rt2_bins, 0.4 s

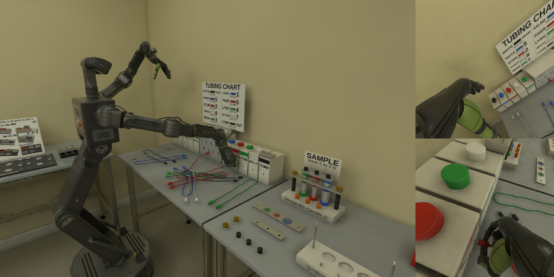R 641 -481 894, 39 38 -84, -2 -91 -42, 2, tips 18 34 106, 20 56 108, 7 45 62, -11 44 55, -22 42 50. L 518 104 1407, 0 0 -100, -100 0 0, 96, tips 15 12 123, 21 -106 124, 4 -106 125, -13 -107 122, -28 -104 102. Base. Camera -270 -1408 1445, 59 75 -28, 78 -62 -1

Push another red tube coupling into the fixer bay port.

0 133 129 129 128 128 128 255 129 130 127 128 127 127 128 128 129 128 128 128 129 128 129 128 128 128 128 128 128 0 128 128 128 128 128 128 128 128 128 128 128 128 128 128 128 128 128 128
